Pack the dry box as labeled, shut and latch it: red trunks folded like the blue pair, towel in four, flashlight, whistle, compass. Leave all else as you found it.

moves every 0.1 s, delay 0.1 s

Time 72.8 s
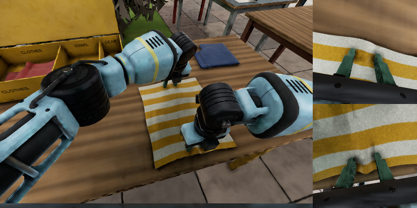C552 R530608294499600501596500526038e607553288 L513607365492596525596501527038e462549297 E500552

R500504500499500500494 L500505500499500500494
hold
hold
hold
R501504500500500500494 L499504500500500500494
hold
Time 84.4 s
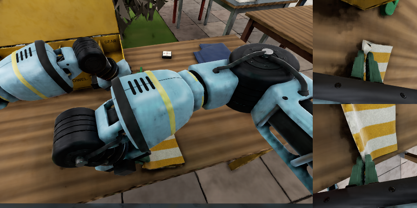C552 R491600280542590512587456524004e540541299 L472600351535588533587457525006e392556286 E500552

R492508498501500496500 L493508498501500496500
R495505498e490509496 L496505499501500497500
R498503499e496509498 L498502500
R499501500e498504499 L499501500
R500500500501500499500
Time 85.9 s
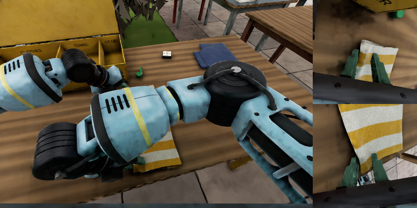C552 R486603279548587514584450523026e533547296 L467603350541585535583450524026e386559280 E500552

R495491497499500503500e501491501 L495491497499500504500
R493484495498500507500e503488502 L492485494498500506500
R492479493498500510500e507482504 L490479492497501509500
R499477496497503512500e518477507 L492475489496505511500
R508477500497506513500e530474509 L496473486496509511500
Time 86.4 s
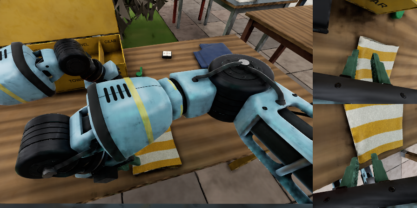C552 R483596277539591511588459524026e534542297 L463596347533589532588459525026e385552281 E500552

R515480504497509513500e539471509 L500476485496511509500
R520484506498510513505e545471507 L502482484496513508505
R522487507498513510500e545481505 L502487485498515506500
R524491507499515508500 L502492485500515504500
R525495506499515505500 L502497485501515503500
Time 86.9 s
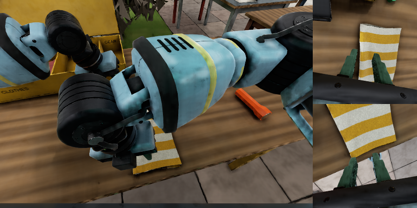C552 R491587279518598503598482509031e554529301 L463585340524595521597475506031e387544284 E500552

R525496506499516504500 L502497486501516503500
R525497506499516504500 L502498486501516502500
R525498507500516503504 L503499486502516502505
R525499507500516503500 L502500486502516502500
R525500506499516503505 L502499486502515502503
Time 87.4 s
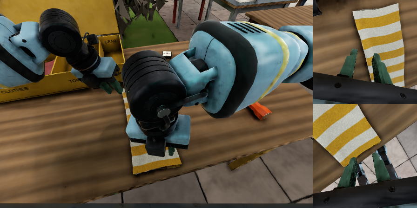C552 R504585282510600498597490480032e575530301 L465584332524596516595480477035e385543283 E500552

R525500506499516502500 L502499486501515502500
R525499506500516502503 L503500486501516502503
R525499506500516502500 L502501486502516502500
R525500507499516502500e533498486 L502500485502516502500
R525500507499517502500e532499485 L502500486502516501500
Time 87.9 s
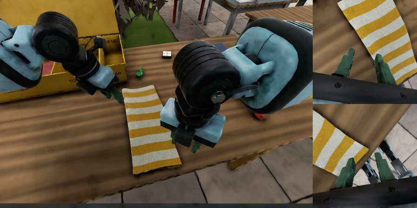C552 R518584286503600495587495451040e593532296 L467583324525596512585485449041e384544282 E500552

R525500506500517502505 L502500486502515501504
R525501505500516502500 L502501485501515502500
R524498507500516502500 L502498487502516502503
R525500506499516502500 L502501486502516502500
R525500506499516503505 L502501486502516502500
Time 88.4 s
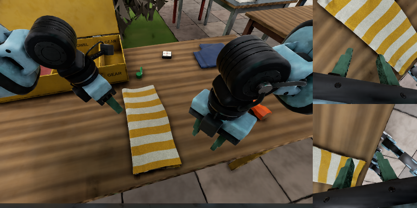C552 R530584289498600494570498429045e610533287 L468583317525596509569489428048e383544281 E500552

R525499506500516503500 L502500486502516502500e499496500
R525499507500516502500 L502500486502515501505
R525500507500516502500e521500477 L502500486502515501500
R524500507499516502505e521499476 L502499486501516502500
R525499507499517502500 L502500486501516502500
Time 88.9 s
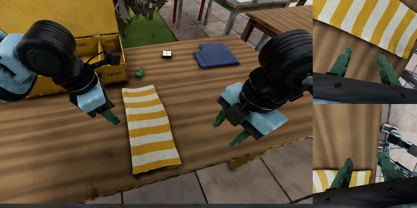C552 R545583293490599495543500410050e625534274 L469583308524597505542494410053e383543281 E500552

R526499508500517502503 L502500486502515502505
R525500507500516502500 L501501486502516502500
R524499507500515502500 L501499487502516502500
R521499507500514502500 L501500488502513501500
R517500506500511501500 L502500490501510501500
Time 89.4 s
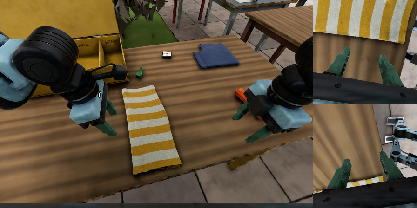C552 R559584298485599498514500401058e635536261 L471584300521598502513499401058e383543281 E500552

R512500503500508501500 L501501494500507501500
R508500502500505501504 L500500496500505501505
hold
R501500500500501500500 L500500499501501500500
R500500500 L500500500500500500497
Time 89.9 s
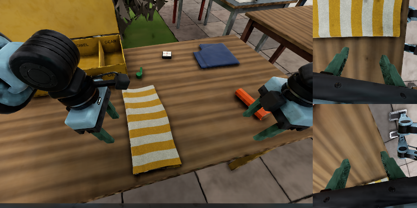C552 R565584300483598500500500400062e638537256 L471584297520598500501500400063e384543282 E500552

L500500500500500500500
hold
hold
R500500500500500500503
hold
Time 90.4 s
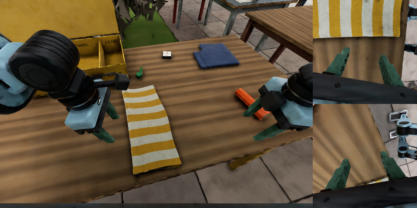C552 R565584300483599500500500400062e638537256 L471584297520598501501501400060e384543282 E500552

R500500500500500500495
hold
B503502505
B512507518
B523515536
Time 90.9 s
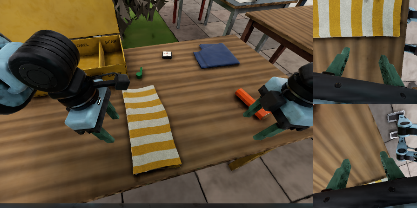C552 R565584300483598500500500400060e638537256 L471584297520598501501501400060e384543282 E500552

B533522551
B539526560
B539526560
B535523554
B526517540
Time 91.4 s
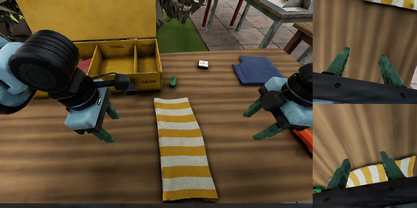C552 R565584299483599500500500400060e638537255 L471584296520598501501500400060e384543281 E500552

R501499498500500500500 B514509523
hold
hold
hold
hold
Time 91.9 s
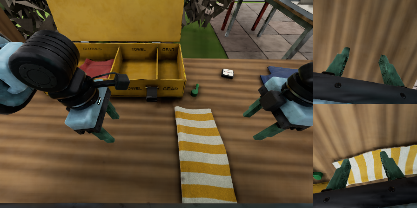C552 R565584300483599500500500400060e638537256 L471584297520598501501500400060e384543282 E500552

hold
hold
hold
R498501499 L505501499
R496502498 L511503499
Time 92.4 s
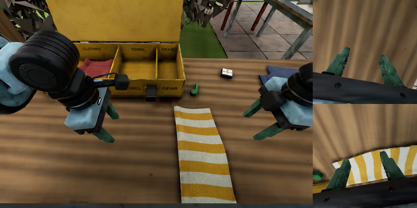C552 R565584300483599500500500400060e638537256 L471584297520598501501500400060e384543282 E500552

R493504496500500501500 L520504497
R490506494 L528505496500500499500
R486508492500500502500 L536507494
R483509491 L542509493500500499500
R482509491500500502500 L546509493
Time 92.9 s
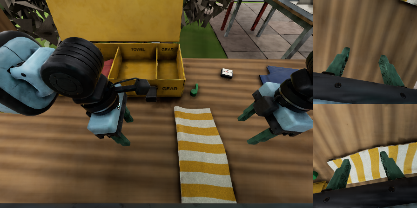C552 R560586297481598500500500400060e637538257 L483586295521598500500500400060e395545289 E500552

R483509492500500502500 L547509494500500498500e544503518
R483510491500500502500 L547509493e543502514
R482511491500500502500 L545510493
R482513491501499502500 L545512493500500499500
R484517492500499502500 L541517494
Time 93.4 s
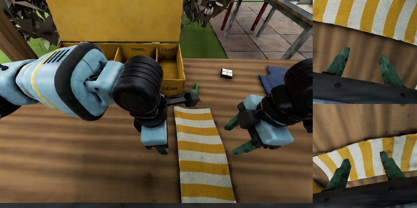C552 R551592292478598500500500400060e634540262 L509592292522597500501500400060e419548299 E500552

R488522495 L528521496500500498500
R493525497 L514524498
R496520499 L504521500
R499514500 L501515500
R500510500 L500511500
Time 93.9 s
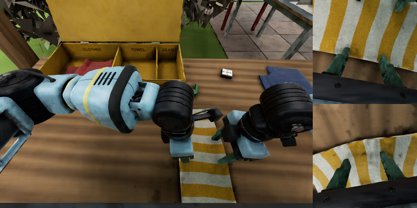C552 R545603289477597500501500400060e632546266 L522603290524597500500500400060e431555299 E500552

R500509500 L500509500
R500508500 L500508500
R500508500e500500501 L500508500
Le501500501
L499505500
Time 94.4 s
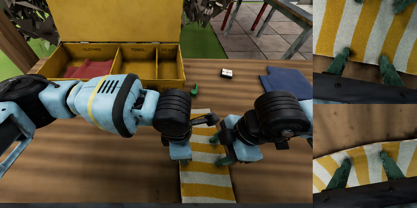C552 R545607290476597500501500400060e631547266 L522607290525597500501500400060e430557299 E500552

hold
hold
R501504500500500500492 L499504501500500501492
hold
hold
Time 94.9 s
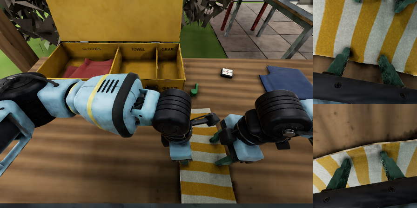C552 R545607290476597500501500400055e632546266 L522607290524597500501500400053e431556299 E500552

hold
R500504500500500500494 L499503501500500501494
hold
hold
hold
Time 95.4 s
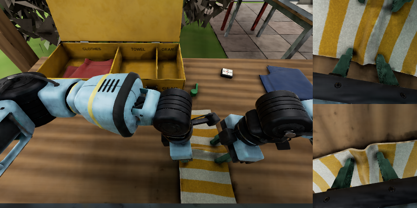C552 R545607290476597501501501400047e632546266 L522607290524597500501500400047e431556299 E500552

R501504500499500500494 L499503500500500500494
hold
hold
hold
R501504500500500499493 L500504501500500501494
hold
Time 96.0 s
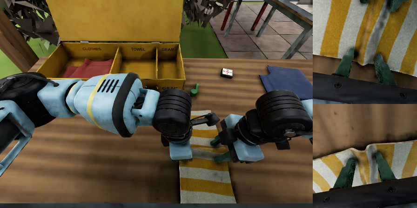C552 R545607289476597500501500400041e632546266 L522607290524597500501500400041e431556299 E500552

L499503500
hold
R500504500500500500495 L500503500500500500494
hold
hold
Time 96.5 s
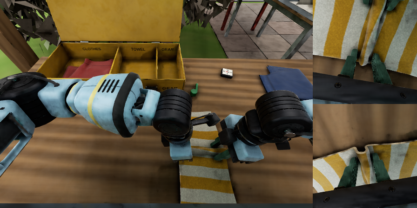C552 R545607290476597501501501400030e632546266 L522607290524597500501500400029e431556299 E500552

hold
R501504500499500500493 L499503501500500500493
hold
hold
hold
R501504500500500499493 L500504501500500501494
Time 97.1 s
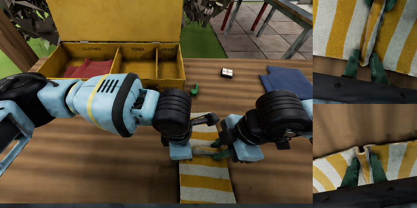C552 R545607290476597500501500400024e632546266 L522607290525597500501500400023e430556299 E500552

hold
L499503500
hold
R501504500499500500493 L500504501500500500493
hold
R501505500 L499503501500500501494
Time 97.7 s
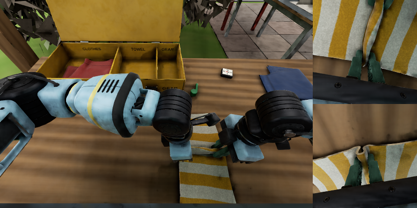C552 R545607290476597500501500400013e632546266 L522607290524597500501500400013e431556299 E500552

L499504500500500501494
R501504500500500499493
L499504501
hold
hold
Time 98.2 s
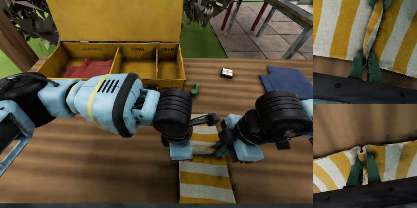C552 R545607290476597501501501400010e632546266 L522607290524597500501500400009e431556299 E500552

R501505500499501500495 L499504501500500501495
hold
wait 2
R501501500500500499500 L499500500
R501496500 L499495501501501500500
R500489500 L499488501
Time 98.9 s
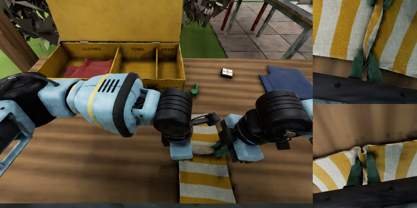C552 R545606290476597501500501400009e632546266 L522606290524597500501500400009e431556299 E500552

R500481501501500500500 L498481501501500500500
R500473501502500500500 L498473501
R500468501502500500500 L499468501502500501500
R500465501e499482501 L499465501502500501500
R500465502501500499500e499481502 L499464501502500500500
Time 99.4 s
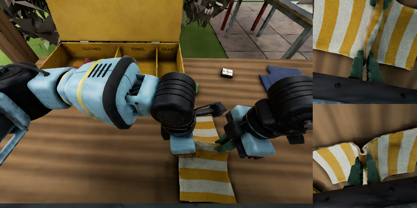C552 R544595290476597503500503400009e632542266 L521595290524597502501502400008e431550300 E500552

R499465502502500499500e499483502 L498465502502500500500
R497466503503500500500e497484503 L497467503503500500500
R494467506503500500500 L494467506503500500500
R490468509503500500500 L490468509504500500500
R486471512504500500500 L486471512505500500500
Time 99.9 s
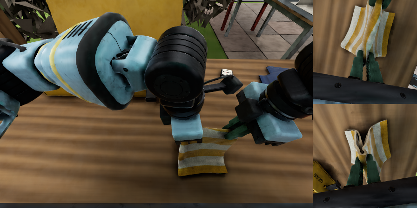C552 R543577292476597507500507400009e630533268 L520577292524597507501507400008e430539301 E500552

R484473515506500500500 L484473513505500501500
R481476517506500500500 L482475516506500501500
R480478517506500500500 L480477518506500500500
R479479518506500500500e480483516 L478479518506500500500
R478480519507500500500 L477480519507500500500
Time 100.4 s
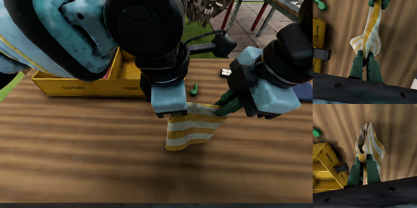C552 R534563300476596515500516401009e621526277 L511562299524596516501516401008e423531299 E500552

R477481520507500500500 L477481519508500500500
R477481520507500500500 L477482520507500500500
R477480520507500500500 L477481520507500501500e478490492
R478481520507500500500 L476481520507500501500e479489491
R478482520507500500500e478486510 L477481521507500500500
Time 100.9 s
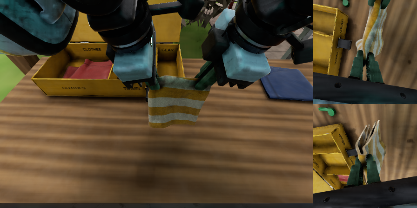C552 R521551310476593527500527404009e609518285 L498551310524593527501528404008e411525295 E500552

R477483521507500500500 L478482522507500500500
R478485523507500500500 L478485523507500500500
R479487524507500500500 L478487524507500500500
R479487526507500500500 L479487526507499500500
R480490528507500500500 L480490527507499500500
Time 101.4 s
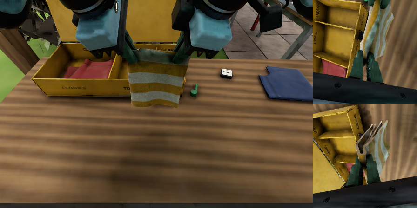C552 R509543322476590537500539408009e597513290 L486543322524589538500539408008e401523291 E500552

R481494529507500500500 L481493529507500500500
R482496530507500500500 L482496531507500500500
R483498532507500500500 L483498532507500500500
R485499533506500501500 L483499533506500500500
R485500532506500501500 L483500533506500500500
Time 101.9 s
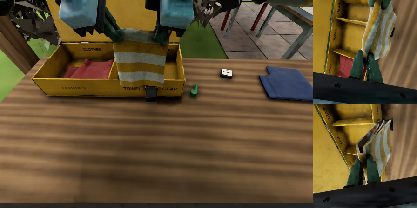C552 R498539338476585547501549413009e585512294 L476539337524585548501549413008e395525288 E500552

R485500532507500500500e481499504 L484500532507500500500
R486500532507500500500 L485500532507499500500
R487500533506500500500 L486501533506499500500
R489503534506500500500 L488503534506500500500
R490505534506500500500 L490504534506500500500e502503502
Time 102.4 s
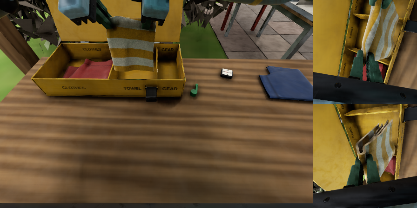C552 R490539355476579556500557418009e574512297 L467539355523579556501558418008e393528288 E500552

R492506534505500500500 L492505533505500500500e504502503
R495507534504500500500 L494505533505500500500
R497508533504500500500 L497507534504500500500
R499509534504500500500 L499509534504500500500
R501511534504500500500 L500510533504499500500
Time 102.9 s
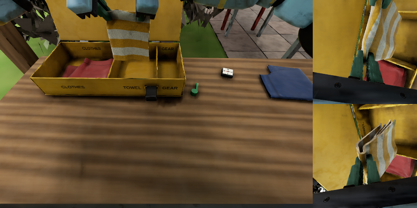C552 R486541373476575561501563423009e563516299 L463541373524575562500564423008e397530290 E500552

R501511534504500501500 L501510533504499500500
R501511534504500501500 L501511533504500500500
R501513534503500500500 L501512533504500500500
R500515532503500500500 L501515531
R500519528503501500500 L500519527503500500500e517505506
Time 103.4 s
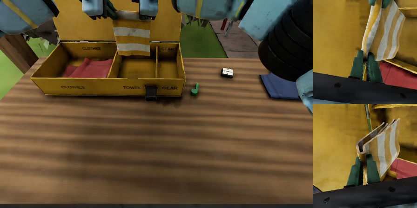C552 R486547391476572565501567426009e551522299 L463547391523571566500568427008e407533295 E500552

R501525520503501500500 L501525520
R501529512 L501529512
R501530507 L501530506
R500523504 L500522503
R500516502 L500515502
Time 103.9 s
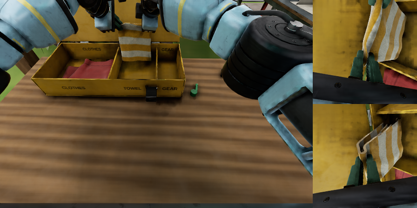C552 R486562400476570567500569428009e541531299 L463562401523570567500569428008e413539297 E500552

R500511501 L500510501
R501505501 L500505501
hold
hold
hold
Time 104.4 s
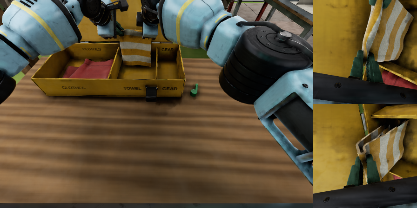C552 R486567401476570567500569428009e541534299 L463567401523570568500569428008e413542297 E500552

hold
hold
hold
hold
hold
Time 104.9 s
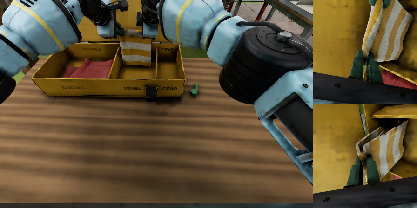C552 R486567401476570567500569428009e541534299 L463567401523570568500569428008e413542297 E500552

hold
hold
R500502500 L500502499
R500505499500500500500 L500504498500500499500
R500507496499500500500 L499507495499500500500
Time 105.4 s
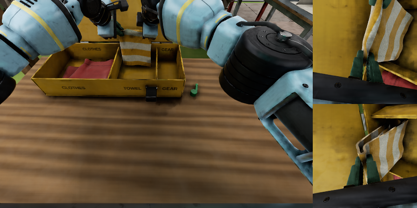C552 R486567401476570567500569428009e541534299 L463567401523570568500569428008e413542297 E500552

R500508493497500500500 L500509492497500500500
R500508487496500500500 L500508486496500500500
R501508482495500500500 L500507481495500500500
R501508479493500500500 L499508480494500500500
R500510479492500500500 L499510480493500500500
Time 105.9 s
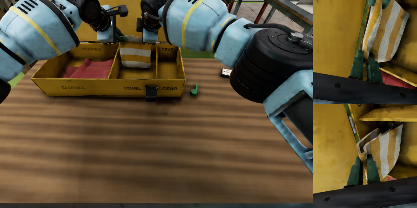C552 R486571395476574563500565424009e548535301 L463571395524574563500565424008e409544296 E500552

R499512481492500500500 L499511481492500500500e492499497
R500513482492500500500 L500513482492500500500
R500513482492500500500 L499513482492500500500
R500513481492500500500 L500514481492500500500
R500513481492500500500 L500513482491500500500
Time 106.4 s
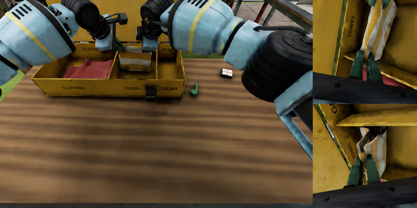C552 R486578385476582552500554416009e554536302 L463578385524582553501554416008e404546294 E500552

R500514482491500500500 L500514482491500500500
R501515482491500500500 L500514482491500500500
R500515483491500500500 L499515483491500500500
R501514483490500500500 L500514484491500501500
R501514483490500499500 L500514484490500501500
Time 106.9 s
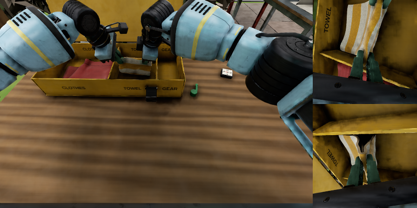C552 R486585376476588541500542409009e557539302 L463584376524588541501542409008e402548293 E500552

R500514484491500500500 L500514484490500500500
R499515484491500500500 L499514484490500500500
R500514485491500500500 L499514485491500500500
R501513486491499500500 L500513486491500500500
R501512487491500500500 L500512486491500500500
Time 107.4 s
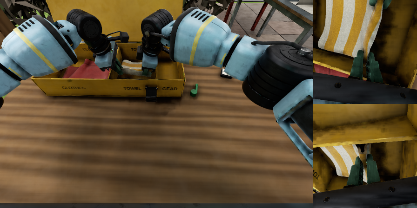C552 R486593367476594524500525403009e557542302 L463593367524594524501525403008e402551293 E500552

R500512487491500500500 L500512487491500500500
R500510488492500500500 L499511488492500500500e503500502
R500509491493500499500 L500509491493500500500e502499502
R500506494495500499500 L500505494495500500500
R500504495497500500500 L499504495
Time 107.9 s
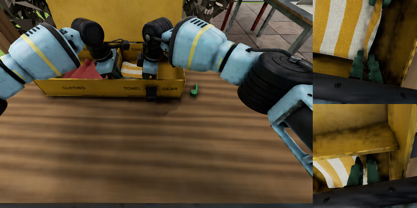C552 R486599361476597510500510401009e555545302 L463599361524596511501511401008e403552293 E500552

L499501498498500500500
R501501499499500500500
hold
hold
L500500500499500500514
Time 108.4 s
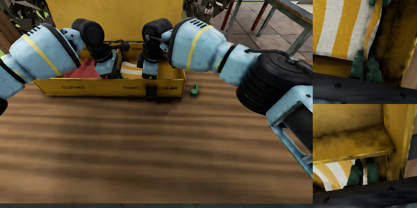C552 R486599359476597507500508400009e555546301 L463599359524597507501508400008e403552293 E500552

hold
R500500500499500500514
R500500500500500500508 L500499500500500500494
R500500500500500500500
hold
